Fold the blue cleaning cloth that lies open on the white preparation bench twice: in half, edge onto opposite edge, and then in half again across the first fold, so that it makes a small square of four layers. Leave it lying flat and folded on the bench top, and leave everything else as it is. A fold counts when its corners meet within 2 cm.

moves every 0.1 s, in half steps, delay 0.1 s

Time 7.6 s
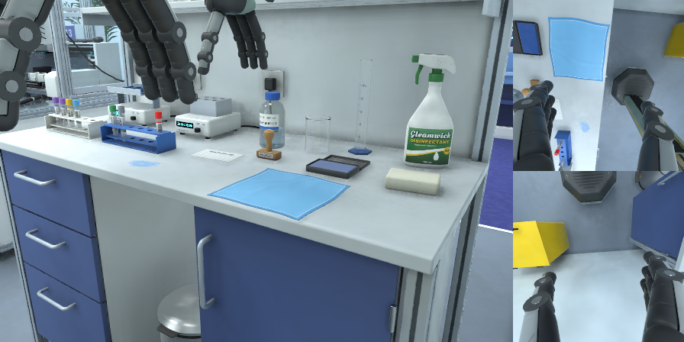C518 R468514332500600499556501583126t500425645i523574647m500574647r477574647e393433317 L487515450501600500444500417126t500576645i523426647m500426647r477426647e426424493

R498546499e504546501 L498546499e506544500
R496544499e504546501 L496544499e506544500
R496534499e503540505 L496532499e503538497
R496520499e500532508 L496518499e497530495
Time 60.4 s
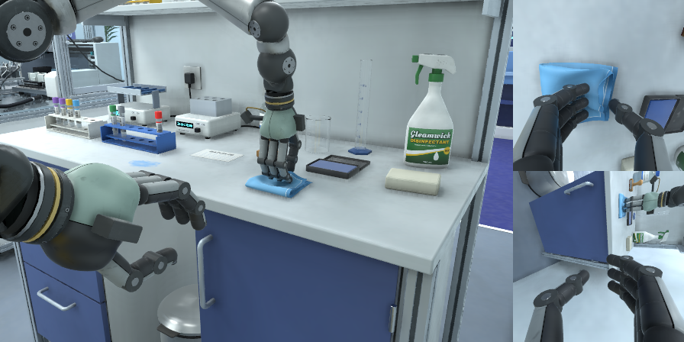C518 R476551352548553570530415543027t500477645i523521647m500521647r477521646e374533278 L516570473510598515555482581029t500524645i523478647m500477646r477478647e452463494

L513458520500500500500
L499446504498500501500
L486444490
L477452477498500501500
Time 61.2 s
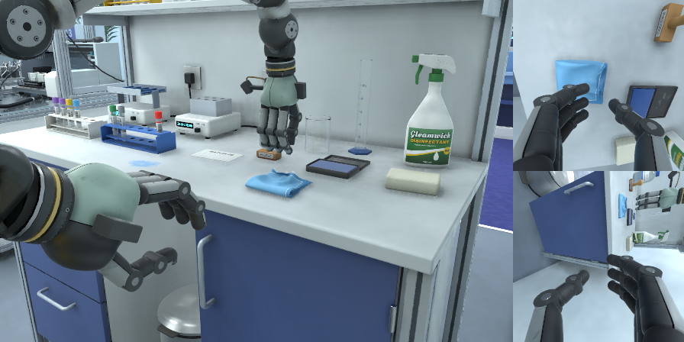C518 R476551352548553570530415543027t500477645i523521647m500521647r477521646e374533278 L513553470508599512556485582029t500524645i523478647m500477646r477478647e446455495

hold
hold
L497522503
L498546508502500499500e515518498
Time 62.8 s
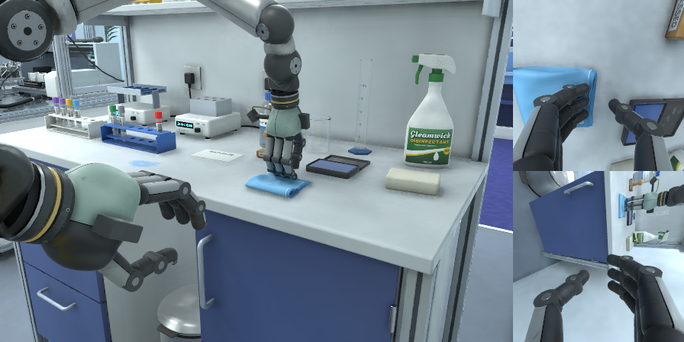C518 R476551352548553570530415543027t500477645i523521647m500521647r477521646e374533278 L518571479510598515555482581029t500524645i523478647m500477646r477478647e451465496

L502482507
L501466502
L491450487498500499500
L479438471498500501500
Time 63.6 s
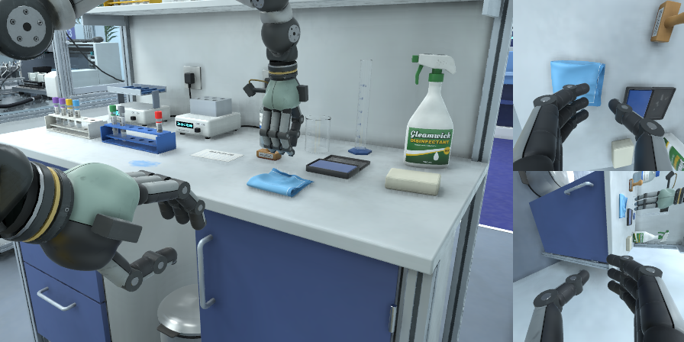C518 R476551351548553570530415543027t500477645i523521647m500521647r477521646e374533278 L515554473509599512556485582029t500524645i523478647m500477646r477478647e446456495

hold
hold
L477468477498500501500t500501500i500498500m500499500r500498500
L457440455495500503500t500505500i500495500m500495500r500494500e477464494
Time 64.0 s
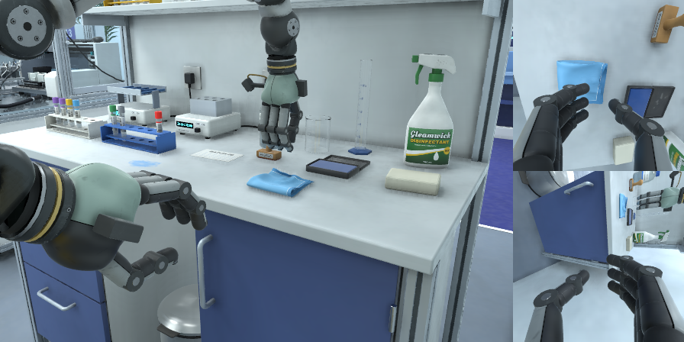C518 R476551352548553570530415543027t500477645i523521647m500521647r477521646e374533278 L514553472508599512556486582029t500524645i523478647m500477646r477478647e445454495

L445430445495500503500t500508500i500491500m500492500r500491500e469444483
L443438443495500505500t500511500i500489500m500489500r500489500e472448482
L444448441495500505500t500512500i500489500m500489500r500489500
L442454438493500504500t500512500i500489500m500488500r500489500
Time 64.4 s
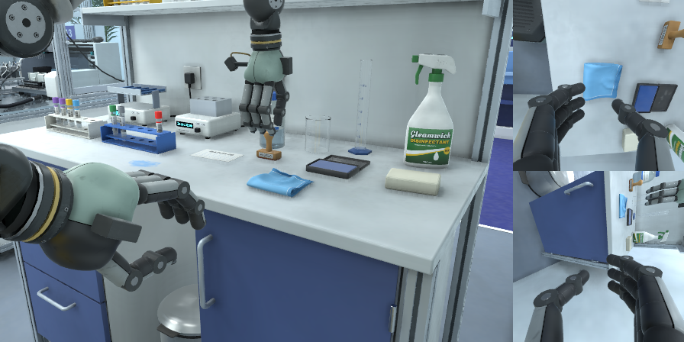C518 R476551351548553570530415543027t500477645i523521647m500521647r477521646e374533278 L503539460506600508556490582047t500533645i523468647m500468647r477468647e438444493

L441458436493500504500t500512500i500488500m500488500r500489500
L440460433495500505500t500512500i500488500m500488500r500488500e479462478
L440466433495500505500t500513500i500488500m500489500r500488500e481458472
L440472431495500505500t500513500i500489500m500489500r500488500
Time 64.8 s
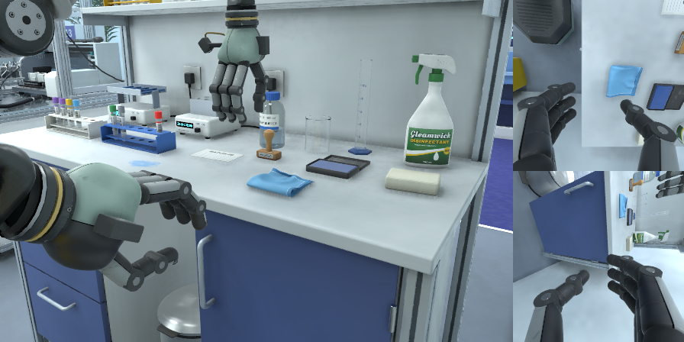C518 R476551352548553570530415543027t500477645i523521647m500521647r477521646e374533278 L492532448503600504556495583071t500544645i523456647m500456647r477456647e434440492

L450480442495500505500t500513500i500489500m500489500r500489500
L460486456t500513500i500489500m500488500r500489500
L478492475497500503500t500512499i500488499m500488499r500489499
L490498491498500501500t500510499i500488499m500489499r500489499
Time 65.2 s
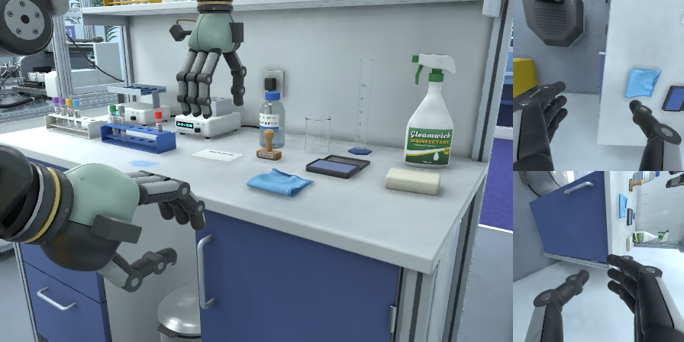C518 R476551352548553570530415543027t500477645i523521647m500521647r477521646e374533278 L481527434501600501556499583103t500561646i523440647m500440647r477440647e432436489

L496498499t500509500i500490500m500489500r500488500
L498498501t500509500i500492500m500491500r500492500
Lr500496500
Lt500505500i500498500r500499500
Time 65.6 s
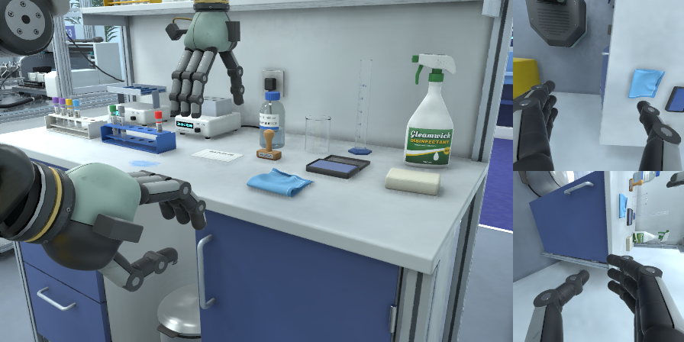C518 R476551352548553570530415543027t500477645i523521647m500521647r477521646e374533278 L481527434500600500556500583126t500572645i523427647m500426646r477427647e432436489

hold
hold
hold
hold
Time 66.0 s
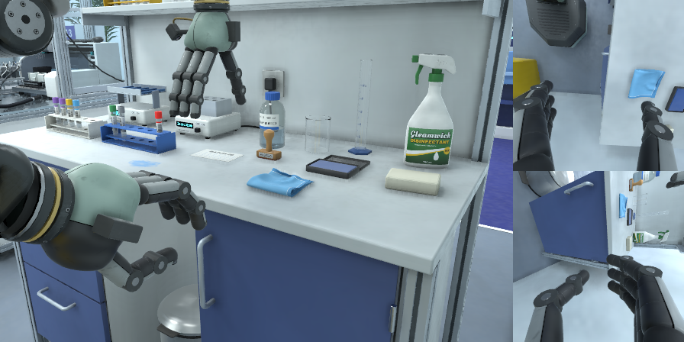C518 R476551352548553570530415543027t500477645i523521647m500521647r477521646e374533278 L481527434500600500556500583126t500576645i523426647m500425646r477426647e432436489

hold
hold
hold
hold
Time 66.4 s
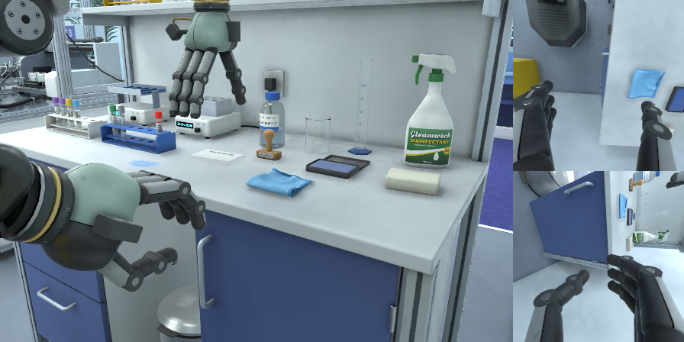C518 R476551352548553570530415543027t500477645i523521647m500521647r477521646e374533278 L481527434500600500556500583126t500576645i523426647m500426646r477426647e432436489

hold
hold
hold
hold
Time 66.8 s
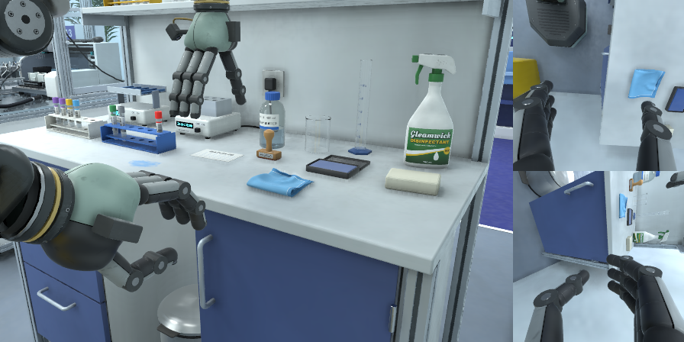C518 R476551352548553570530415543027t500477645i523521647m500521647r477521646e374533278 L481527434500600500556500583126t500576645i523426647m500426646r477426647e432436489

done
